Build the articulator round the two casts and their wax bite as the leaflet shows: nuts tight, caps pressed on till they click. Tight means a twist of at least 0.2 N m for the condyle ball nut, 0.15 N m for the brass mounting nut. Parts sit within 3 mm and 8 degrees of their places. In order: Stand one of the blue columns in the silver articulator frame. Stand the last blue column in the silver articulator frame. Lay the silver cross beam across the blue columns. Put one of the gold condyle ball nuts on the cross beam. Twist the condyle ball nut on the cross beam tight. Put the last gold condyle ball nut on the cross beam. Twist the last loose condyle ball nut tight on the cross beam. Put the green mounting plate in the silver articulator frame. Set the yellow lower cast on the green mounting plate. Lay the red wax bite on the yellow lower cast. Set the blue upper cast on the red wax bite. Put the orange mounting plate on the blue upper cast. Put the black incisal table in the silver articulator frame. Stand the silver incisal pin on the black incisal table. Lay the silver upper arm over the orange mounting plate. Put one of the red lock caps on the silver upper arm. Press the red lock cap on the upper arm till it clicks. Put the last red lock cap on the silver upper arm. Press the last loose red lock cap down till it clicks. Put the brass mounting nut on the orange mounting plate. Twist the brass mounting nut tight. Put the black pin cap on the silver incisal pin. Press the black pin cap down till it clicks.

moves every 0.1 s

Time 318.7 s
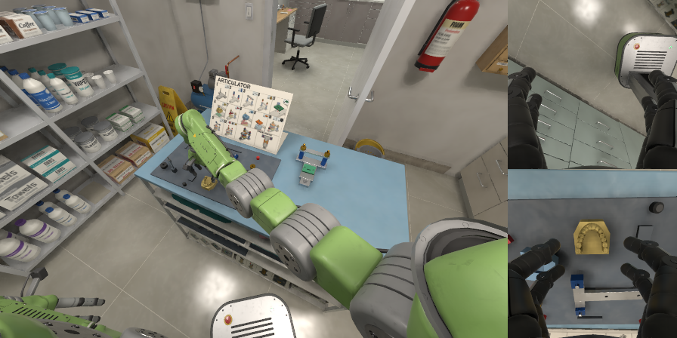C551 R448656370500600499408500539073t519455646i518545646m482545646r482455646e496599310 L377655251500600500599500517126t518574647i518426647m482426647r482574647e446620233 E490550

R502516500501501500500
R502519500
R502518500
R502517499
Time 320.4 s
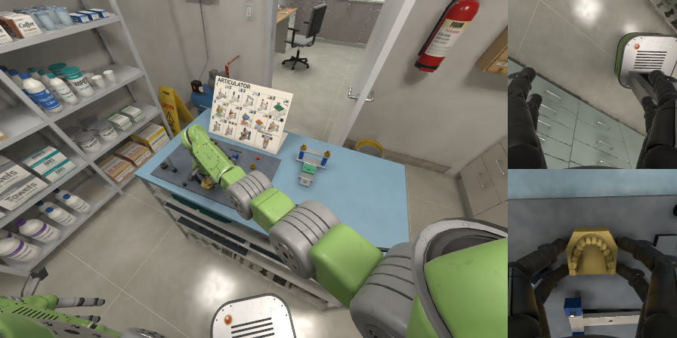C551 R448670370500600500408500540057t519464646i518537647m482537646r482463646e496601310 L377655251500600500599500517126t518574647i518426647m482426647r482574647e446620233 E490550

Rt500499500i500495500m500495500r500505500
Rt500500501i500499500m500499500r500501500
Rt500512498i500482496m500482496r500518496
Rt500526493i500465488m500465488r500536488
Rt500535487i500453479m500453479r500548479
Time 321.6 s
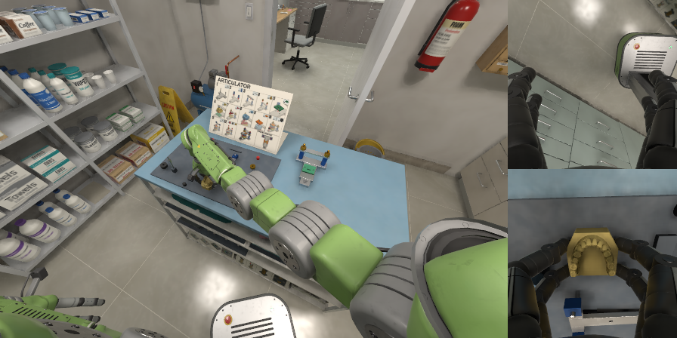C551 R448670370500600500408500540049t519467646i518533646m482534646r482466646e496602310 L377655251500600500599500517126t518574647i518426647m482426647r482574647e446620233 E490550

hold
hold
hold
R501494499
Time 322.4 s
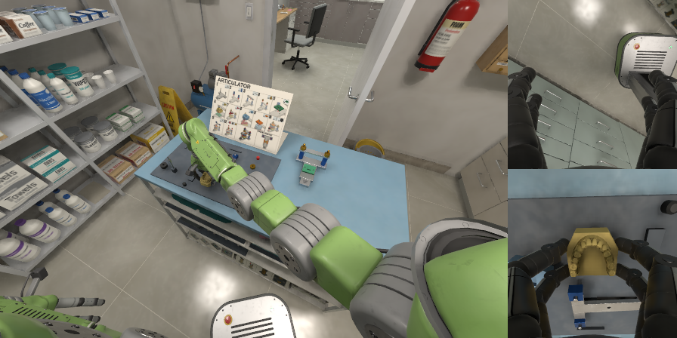C551 R448662370500600500408500540049t519467646i518533646m482534646r482466646e497602309 L377655251500600500599500517126t518574647i518426647m482426647r482574647e446620233 E490550

R501481498
R502489498
hold
hold
hold
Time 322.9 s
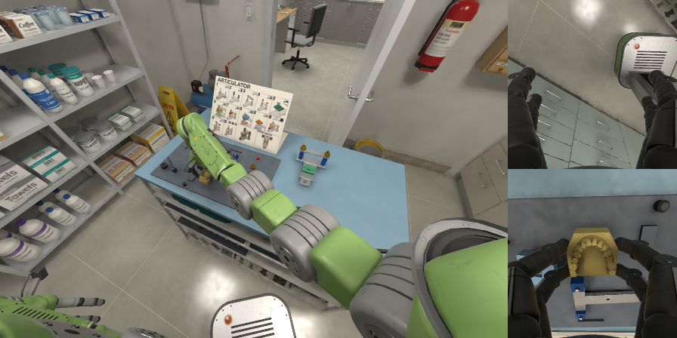C551 R448659370500600500408500540049t519467646i518533646m482534646r482466646e497601309 L377655251500600500599500517126t518574647i518426647m482426647r482574647e446620233 E490550

hold
R508492500
R517487501
R531489504
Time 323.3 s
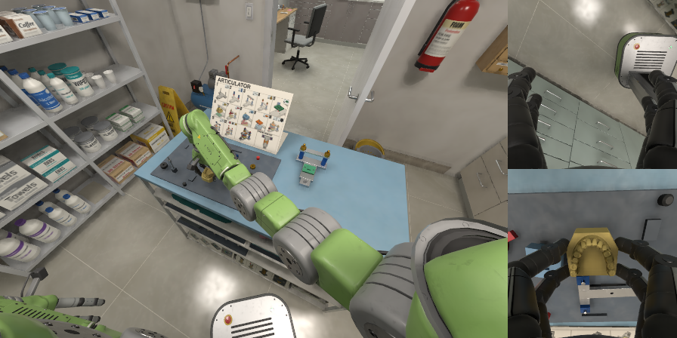C551 R453655371500600500408500540049t519467646i518533646m482534646r482466646e499603309 L377655251500600500599500517126t518574647i518426647m482426647r482574647e447620233 E490550

R545494506
R552498508
R554500508
R554500508
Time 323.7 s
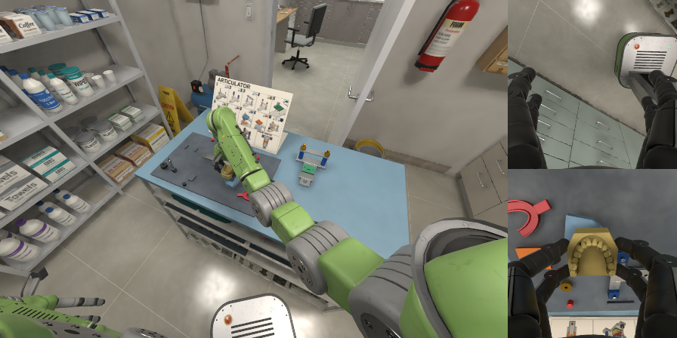C551 R474655374499600501408499540049t519467646i518533646m482534646r482466646e510611309 L377655251500600500599500517126t518574647i518426647m482426647r482574647e446620233 E490550

R553500508
R554500508
R554500508
R554500508
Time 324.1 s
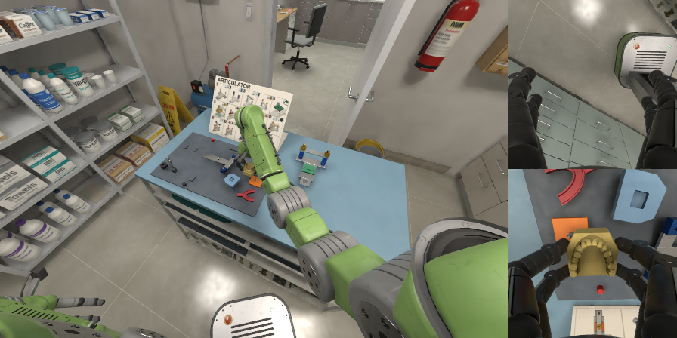C551 R496655378499600500408499540049t519468646i518533646m482534646r482466646e521615309 L376655251500600500599500517126t518574647i518426647m482426647r482574647e446620233 E490550

R553500508
R553500508
R553500508
R553500508499499500500
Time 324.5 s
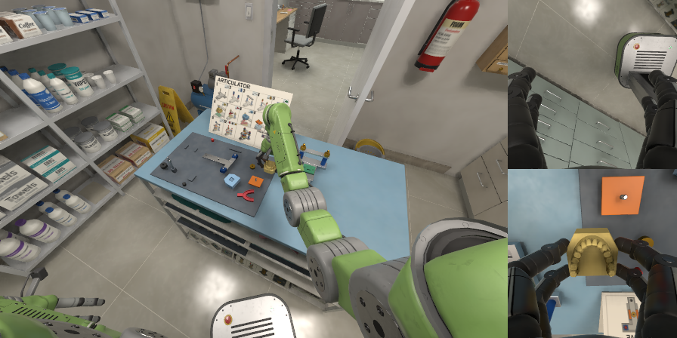C551 R519656382499600500408499540049t518468646i518533646m482534646r482466646e532616309 L376655251500600500599500517126t518574647i518426647m482426647r482574647e446620233 E490550

R552500508
R552500508
R553500508
R552500507
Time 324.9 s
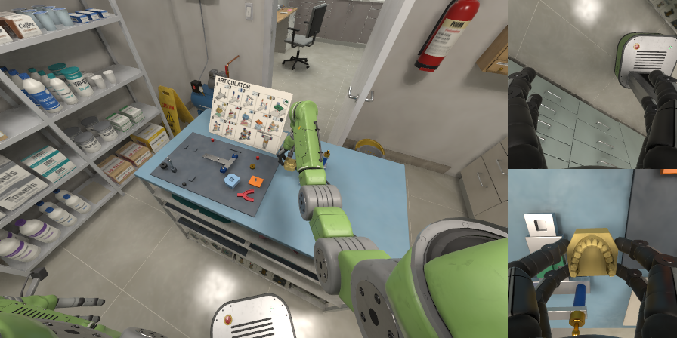C551 R542656386499600499408499539049t518468646i518533646m482534646r482466646e542615312 L376655251500600500599500517126t518574647i518426647m482426647r482574647e446620233 E490550

R551500507
R549502507
R544506507
R529511504
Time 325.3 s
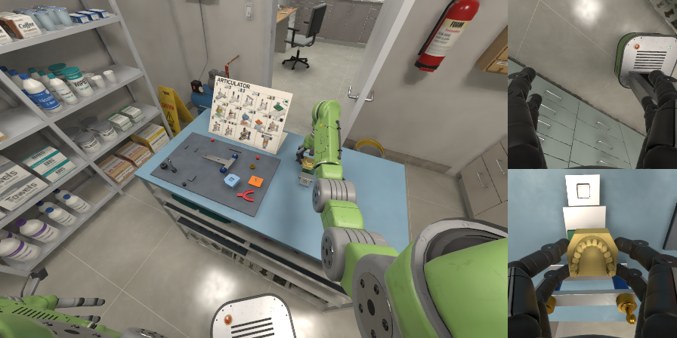C551 R562659389499600499408499539049t518468646i518532646m482533646r482466646e552612315 L376655251500600500599500517126t518574647i518426647m482426647r482574647e446620233 E490550

R513513501
R503509499501500499500
hold
hold
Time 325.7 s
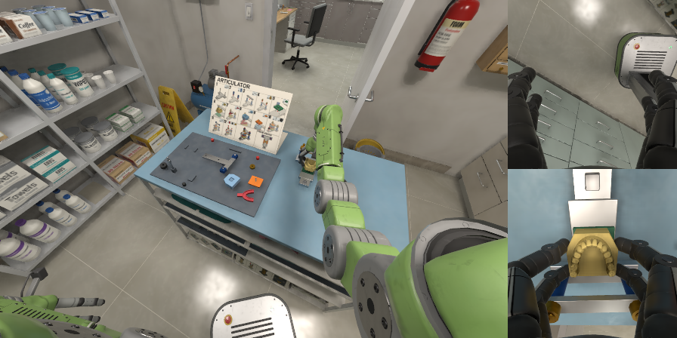C551 R563662390500600500408500539049t518468646i518532646m482534646r482466646e553614315 L376655251500600500599500517126t518574647i518426647m482426647r482574647e446620233 E490550

hold
hold
hold
R499499499
hold
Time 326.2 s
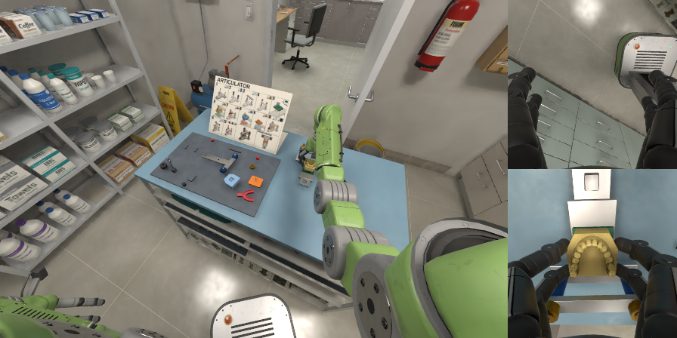C551 R563662390500600500408500539049t518468646i518532646m482534646r482466646e553614315 L376655251500600500599500517126t518574647i518426647m482426647r482574647e446620233 E490550

R499499498
R499499498
hold
R500499499
R500500499
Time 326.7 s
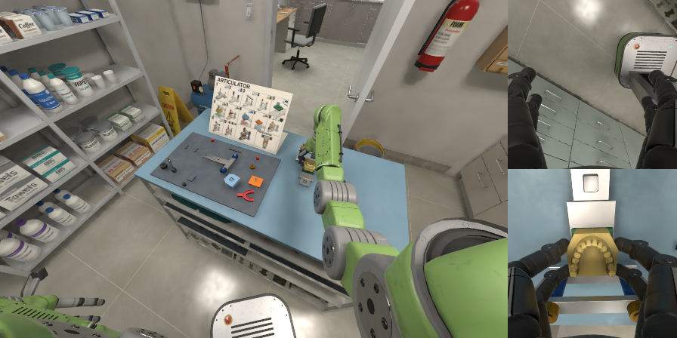C551 R563662390500600500408500539049t518468646i518532646m482534646r482466646e553614314 L376655251500600500599500517126t518574647i518426647m482426647r482574647e446620233 E490550

R500502499
R500502499500499500500
hold
hold
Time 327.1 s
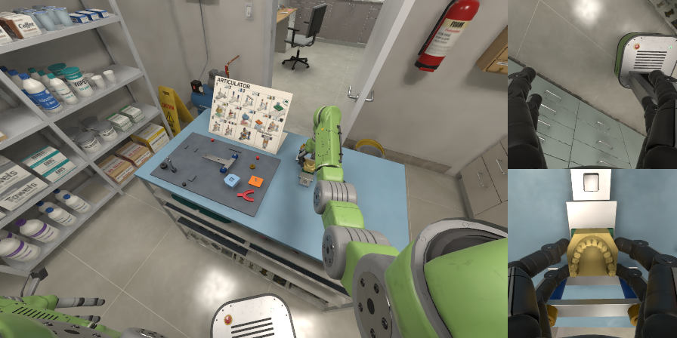C551 R563663390500600499408500538049t518468646i518532646m482534646r482466646e553614314 L376655251500600500599500517126t518574647i518426647m482426647r482574647e446620233 E490550

R500501499
R499503499
R499504499
R500505499
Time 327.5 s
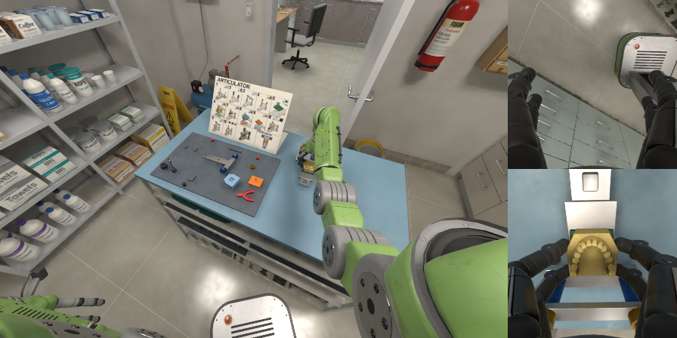C551 R563665390500600500408500538049t518468646i518532646m482533646r482466646e553615314 L376655251500600500599500517126t518574647i518426647m482426647r482574647e446620233 E490550

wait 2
Rt500524493i500465487m500464487r500536487
Rt500508499i500487498m500487498r500513498
Rt500499500i500500501m500500501r500500501
Rt500499500i500501500m500501500r500499500
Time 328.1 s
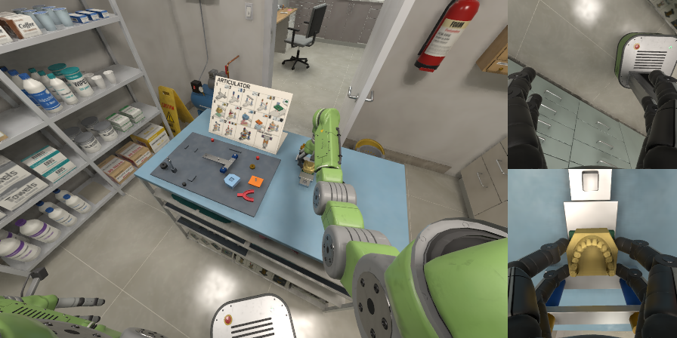C551 R563666390500600500408500538052t519466646i518534647m482535646r482465647e553615314 L376655251500600500599500517126t518574647i518426647m482426647r482574647e446620233 E490550

R500500498t500499500i500501500m500501500r500499500
Rt500499499i500502499m500502499r500499499
R500500499t500495500i500506500m500505500r500495500
Rt500492500i500508500m500507500r500493500
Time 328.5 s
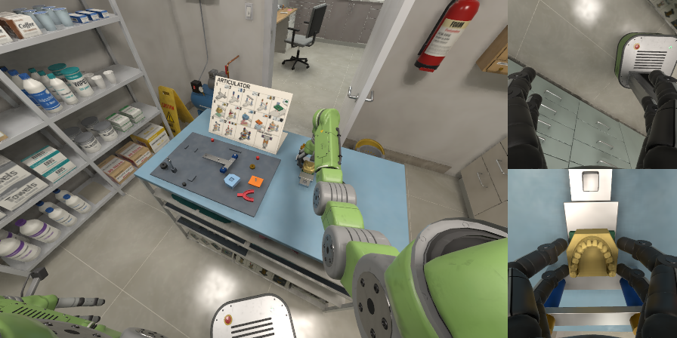C551 R563666390500600500408500538059t519463646i518538646m482538646r482462646e553615314 L376655251500600500599500517126t518574647i518426647m482426647r482574647e446620233 E490550

Rt500494500i500506500m500505500r500495500
Rt500497500i500503500m500502500
R500497499
R500489499
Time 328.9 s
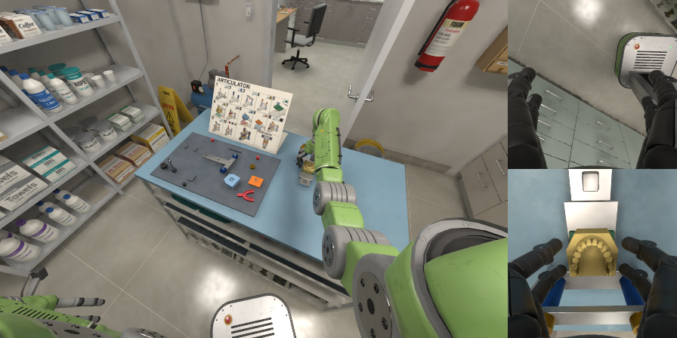C551 R563665390500600499408500538068t519458646i518542646m482542646r482458646e553615314 L376655251500600500599500517126t518574647i518426647m482426647r482574647e446620233 E490550

R499479499500501500500
R496470497500503500500
R490466493500505500500t500503500i500497500m500498500r500503500
R475474487500511500500t500505500i500493500m500493500r500507500
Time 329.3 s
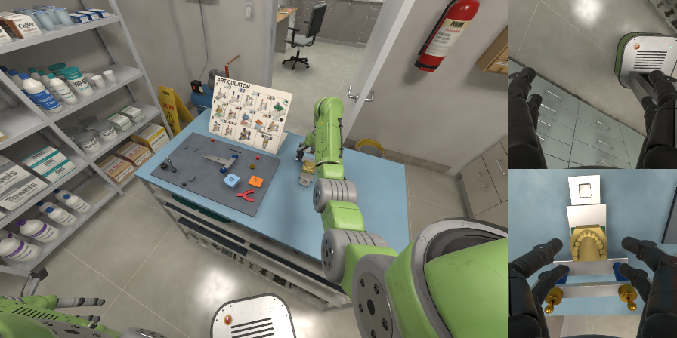C551 R559653388500600501410500544066t519459646i518541646m482541646r482459646e552612314 L376655251500600500599500517126t518574647i518426647m482426647r482574647e446620233 E490550

R461486481499517500500t500502500i500498500m500498500r500502500
R454495477499521500500t500505501i500493500m500492500r500508500
R452499476499522500500t500499500i500502500m500502500r500498500
R452502476499522500500t500499500
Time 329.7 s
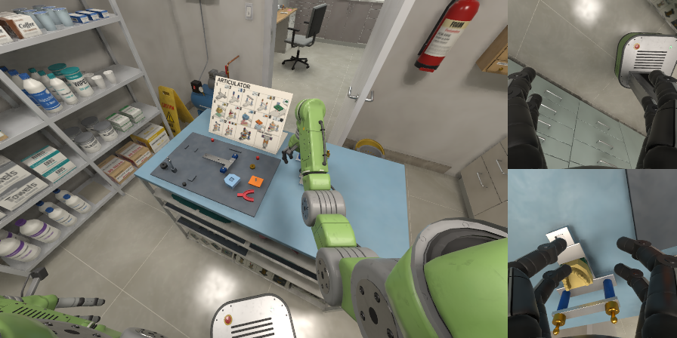C551 R540651379500600500428500569059t519462646i518537646m482537646r482464646e544615308 L376655251500600500599500517126t518574647i518426647m482426647r482574647e446620233 E490550

R452502476499522500500i500503500
R452502476499522500500
R452502476499522501500
R453502477500522501500
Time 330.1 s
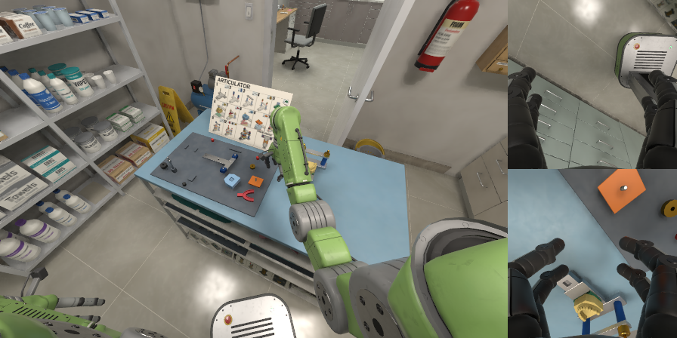C551 R519652369500600500454500589062t519461646i518539646m482540646r482461646e535617300 L376655251500600500599500517126t518574647i518426647m482426647r482574647e446620233 E490550

R453502477500522500500
R453502477499522500500
R454502477499522501500
R456503477500521501500
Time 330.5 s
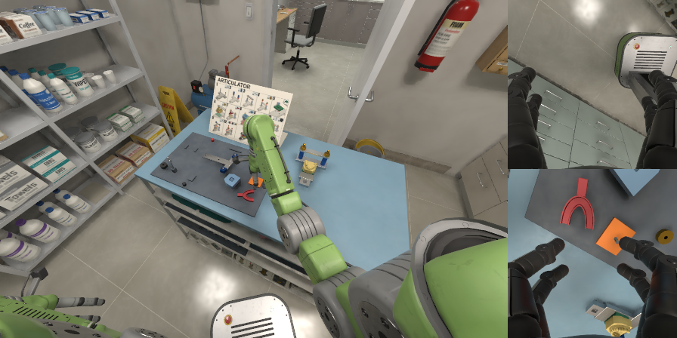C551 R499653360501600500486500599062t519461646i518539646m482540646r482460646e527618294 L376655251500600500599500517126t518574647i518426647m482426647r482574647e446620233 E490550

R459505479500519501500
R470509485500514501500
R483511491500508501500
R494508496500504501500
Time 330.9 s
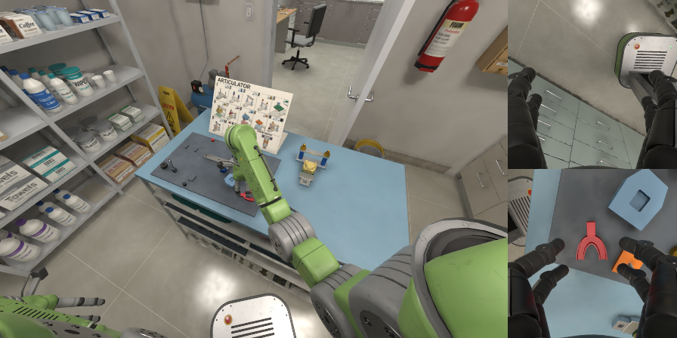C551 R488657354500600500504500600062t519461646i518539646m482540646r482460646e522622291 L377655252500600500599500517126t518574647i518426647m482426647r482574647e446620233 E490550

hold
R502499499500500500500
hold
hold
hold
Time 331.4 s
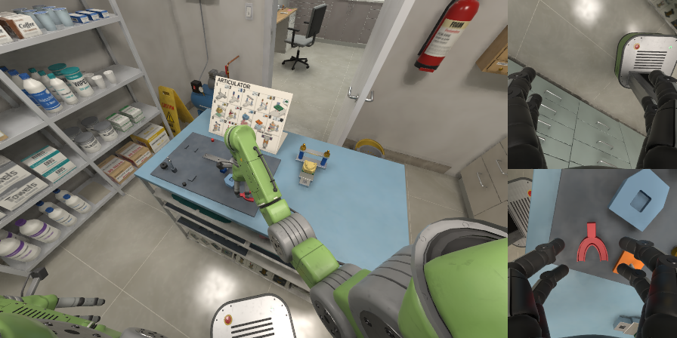C551 R487657354500600500504500600062t519461646i518539646m482540646r482460646e522622291 L376655252500600500599500517126t518574647i518426647m482426647r482574647e446620233 E490550

hold
R502500500
hold
hold
hold
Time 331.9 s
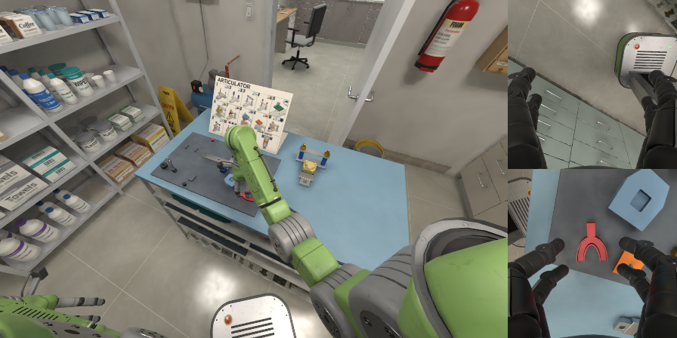C551 R488657354500600500504500600062t519461646i518539646m482540646r482460646e522622291 L376655251500600500599500517126t518574647i518426647m482426647r482574647e446620233 E490550

R502508499
R502518498e502510496
R502524498
R502525498
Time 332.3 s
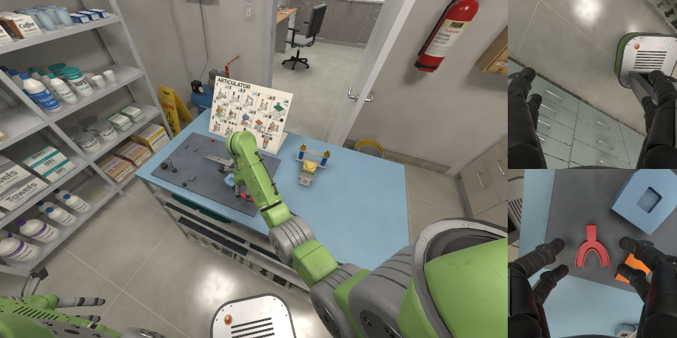C551 R488664354500600500504500600062t519461646i518539646m482540646r482460646e523626290 L376655252500600500599500517126t518574647i518426647m482426647r482574647e446620233 E490550

R502521498
R501514499
R500507499
hold
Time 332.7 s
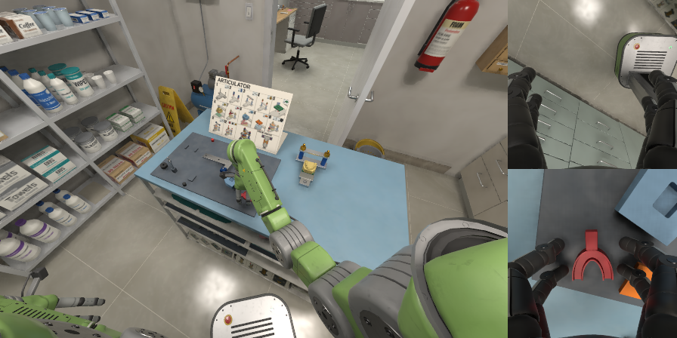C551 R488671354500600500504500600062t519461646i518539646m482540646r482460646e523630289 L376655251500600500599500517126t518574647i518426647m482426647r482574647e446620233 E490550

R501500499
Rt500503500i500497500m500497500r500503500
Rt500505500i500495500m500495500r500505500
hold
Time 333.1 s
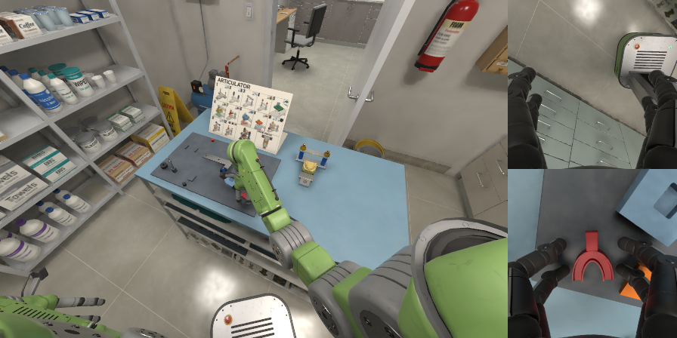C551 R488671354500600500504500600057t519464646i518537646m482537646r482463646e523630289 L376655252500600500599500517126t518574647i518426647m482426647r482574647e446620233 E490550

Rt500504500i500495500m500495500r500505500
Rt500504500i500495500m500495500r500505500
Rt500504500i500495500r500505500
Rt500504500i500495500m500495500r500505500
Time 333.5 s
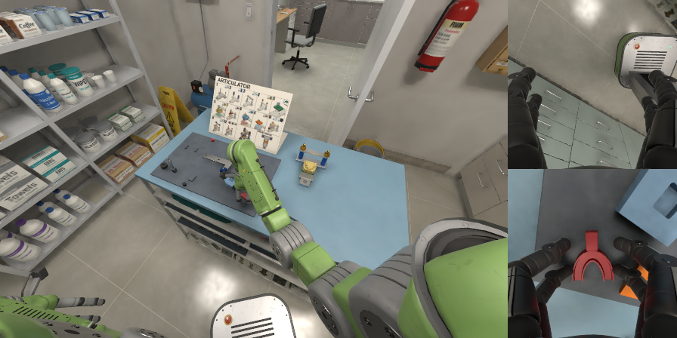C551 R488671354500600500504500600048t519469646i518532647m482533646r482467646e523630289 L376655252500600500599500517126t518574647i518426647m482426647r482574647e446620233 E490550

Rt500504500i500495500m500501500r500499500
Rt500504500i500495500r500499500
Rt500504500i500495500
Rt500504500i500495500
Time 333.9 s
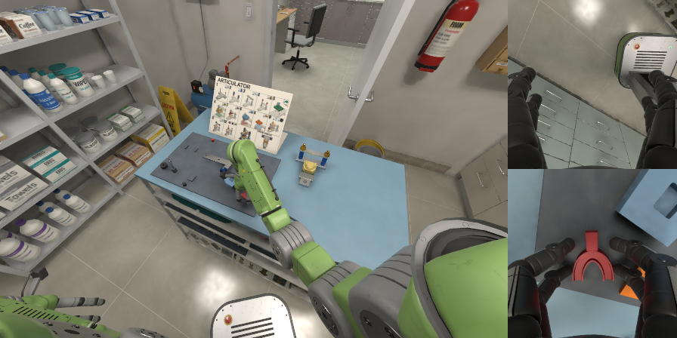C551 R488671354500600500504500600038t519473646i518527647m482534646r482466647e523630289 L376655252500600500599500517126t518574647i518426647m482426647r482574647e446620233 E490550

Rt500504500i500495500
Rt500504500i500495500
Rt500504500i500495500
Rt500504500i500495500
